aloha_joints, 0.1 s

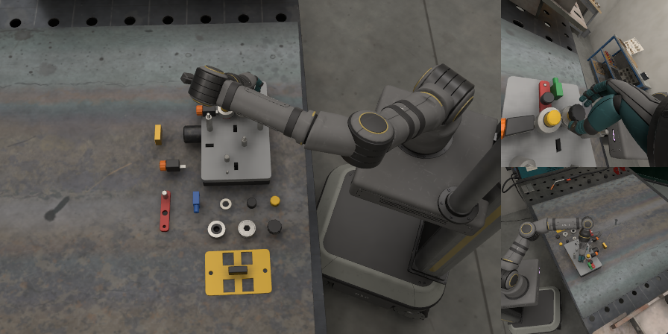R joints -67 70 -86 71 34 104 104, 466 124 104, 0 0 -100, -39 -92 0, 40, tips 13 13 105, 20 66 106, 5 65 106. Torso joints 505. Base. Camera 216 764 1215, 14 -40 -91, -93 -36 1
[-1.174, 1.221, -1.504, 1.238, 0.592, 1.821, 1.816, 0.50, 0.013, 0.013, 0.105, 0.020, 0.066, 0.106, 0.005, 0.065, 0.106, 0.505, 0.000, 0.000, 0.000]

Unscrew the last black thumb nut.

[-1.178, 1.229, -1.502, 1.247, 0.599, 1.812, 1.818, 0.44, 0.013, 0.016, 0.104, 0.020, 0.064, 0.105, 0.005, 0.063, 0.105, 0.505, 0.000, 0.000, 0.000]
